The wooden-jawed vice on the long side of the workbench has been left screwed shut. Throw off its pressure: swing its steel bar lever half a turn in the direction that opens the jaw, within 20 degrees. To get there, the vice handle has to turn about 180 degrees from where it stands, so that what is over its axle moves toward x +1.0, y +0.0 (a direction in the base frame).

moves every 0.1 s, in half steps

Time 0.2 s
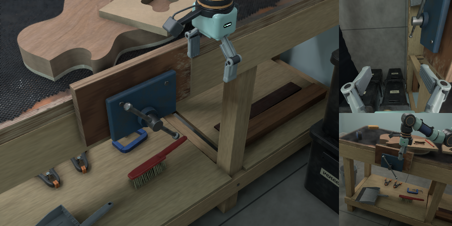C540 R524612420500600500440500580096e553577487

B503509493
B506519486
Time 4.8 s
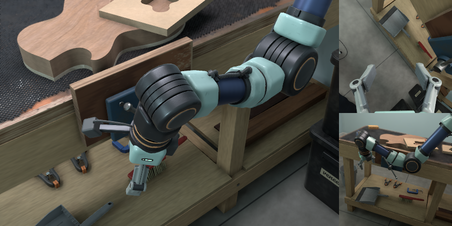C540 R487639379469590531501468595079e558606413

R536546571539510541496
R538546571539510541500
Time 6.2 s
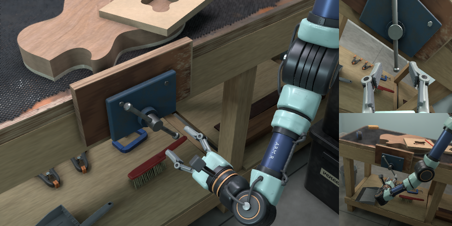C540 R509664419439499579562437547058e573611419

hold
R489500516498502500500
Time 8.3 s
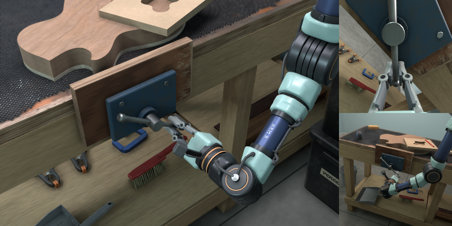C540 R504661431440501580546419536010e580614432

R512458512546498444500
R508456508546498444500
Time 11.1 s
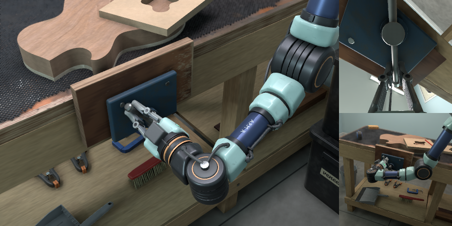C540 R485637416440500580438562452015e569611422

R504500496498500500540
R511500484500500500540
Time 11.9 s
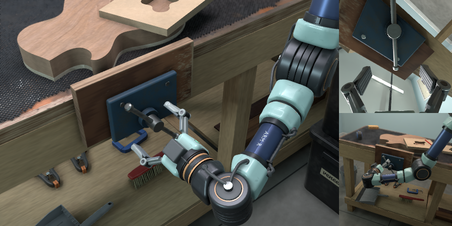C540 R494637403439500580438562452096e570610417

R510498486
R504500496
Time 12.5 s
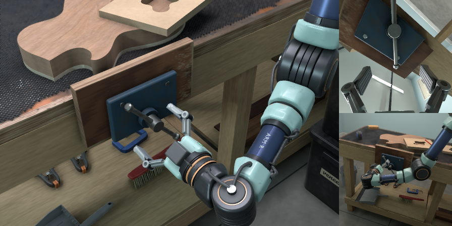C540 R495637402440500580438562452096e570610416

hold
hold
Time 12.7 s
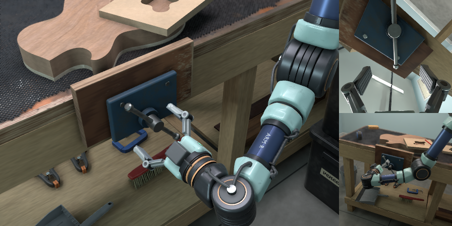C540 R495637402440500580438562452096e570610416

hold
hold
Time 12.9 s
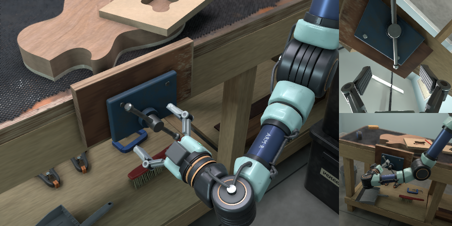C540 R495637402440500580438562452096e570610416

done
